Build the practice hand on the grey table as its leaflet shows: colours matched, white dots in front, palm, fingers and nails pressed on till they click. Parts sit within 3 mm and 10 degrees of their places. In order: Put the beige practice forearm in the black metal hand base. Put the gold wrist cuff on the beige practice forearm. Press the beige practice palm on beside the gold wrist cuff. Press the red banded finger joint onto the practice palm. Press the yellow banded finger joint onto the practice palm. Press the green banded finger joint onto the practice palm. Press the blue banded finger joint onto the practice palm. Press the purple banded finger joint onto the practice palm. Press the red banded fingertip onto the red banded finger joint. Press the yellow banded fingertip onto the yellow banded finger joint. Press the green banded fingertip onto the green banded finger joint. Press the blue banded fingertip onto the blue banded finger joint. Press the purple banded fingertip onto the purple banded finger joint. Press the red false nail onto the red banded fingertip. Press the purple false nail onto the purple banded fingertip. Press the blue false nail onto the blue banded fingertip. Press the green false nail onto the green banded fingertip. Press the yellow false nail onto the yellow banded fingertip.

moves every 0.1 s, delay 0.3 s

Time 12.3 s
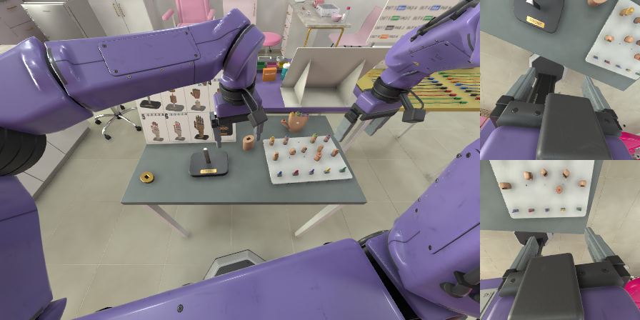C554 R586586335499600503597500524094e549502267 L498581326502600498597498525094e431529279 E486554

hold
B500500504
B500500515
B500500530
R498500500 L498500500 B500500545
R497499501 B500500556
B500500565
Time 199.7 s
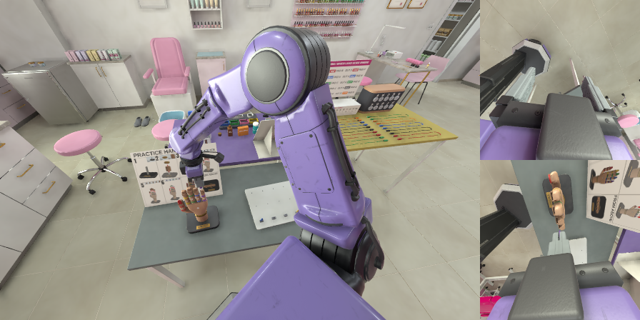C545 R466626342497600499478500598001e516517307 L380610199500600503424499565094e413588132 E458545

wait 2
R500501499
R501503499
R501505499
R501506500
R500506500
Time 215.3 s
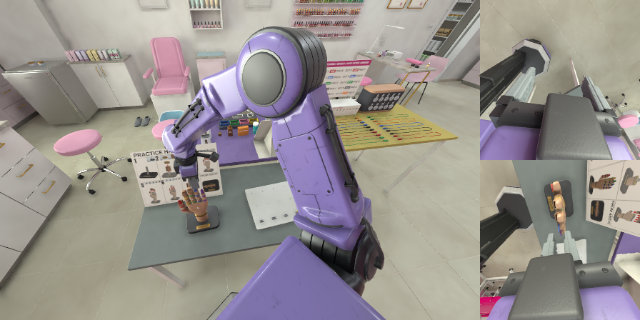C545 R463622341497600500478500598019e515517306 L380611199501600503424499565094e413588132 E458545

R563519507
R562523505
R561523504
R562523504
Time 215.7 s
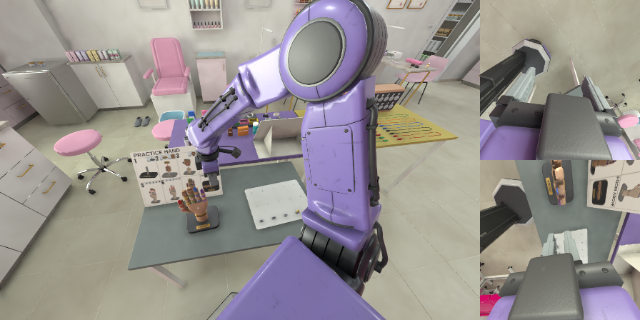C545 R482621342496600499478500598019e528511304 L380610199501600503424499565094e413588132 E458545

R561524506
R561526507
R560528507500499499500
R560529506
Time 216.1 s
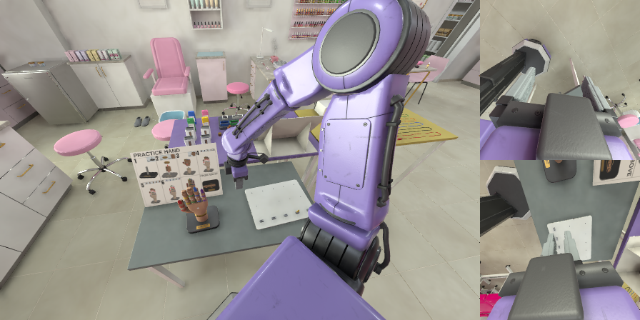C545 R505629344496600499478500598019e539510307 L380611199501600503424499565094e413588132 E458545

R559529505
R559529505
R558529505
R559530506
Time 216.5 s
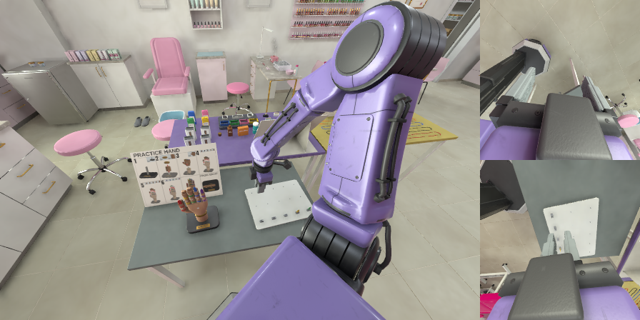C545 R526640346496600499477501597019e548513312 L380610199501600503424499565094e413588132 E458545

R559530507
R560531507
R560532508
R560533507501500499500
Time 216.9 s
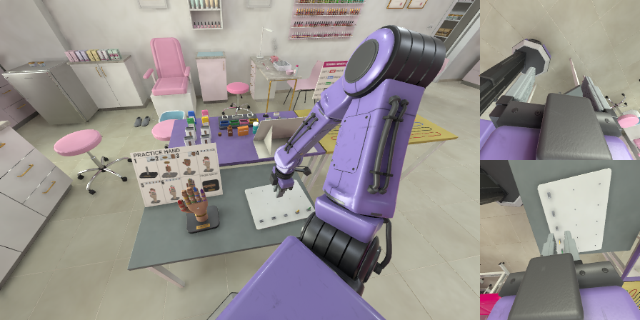C545 R548651348496600499477501597019e558519318 L380610199501600503424499565094e413588132 E458545

R557533507e531530511
R553533505e526530510
R549533504e521530510
R543531503e517529510
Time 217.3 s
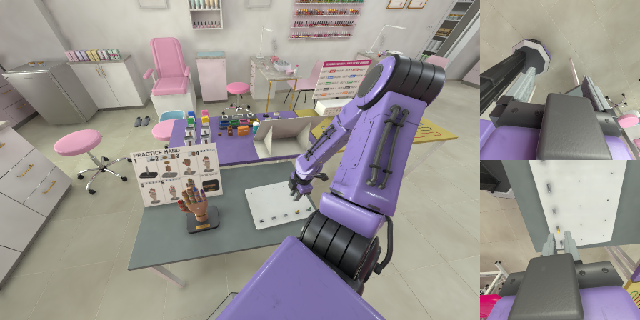C545 R569663350496600499477500597019e571528323 L380610199501600503424499565094e413588132 E458545

R537528503e514527509
R528524503e511524507
R521521502e510521505
R513517501e507516504
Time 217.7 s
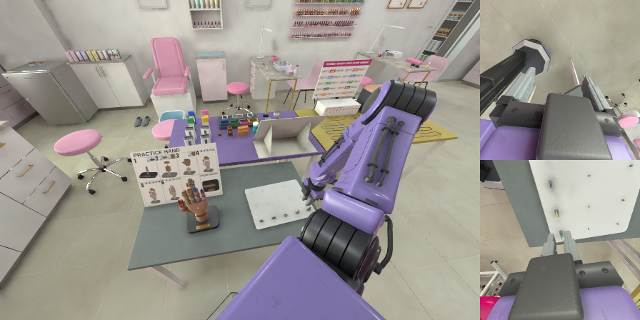C545 R586674352496600499477500597019e580539327 L380610199501600503424499565094e413588132 E458545

R507512501
R503507501
hold
hold
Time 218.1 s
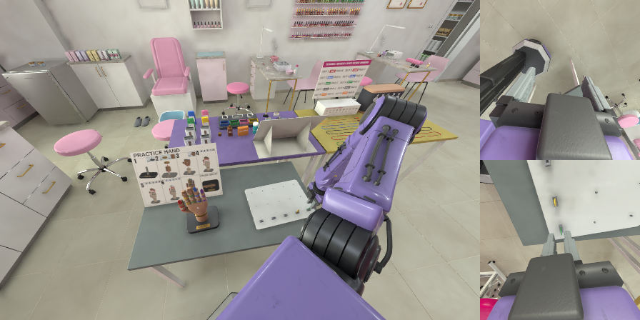C545 R593682352497600499477500597019e584548328 L380610199500600503424499565094e413588132 E458545

R500500500
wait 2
R500506500
R499512501
R499516501
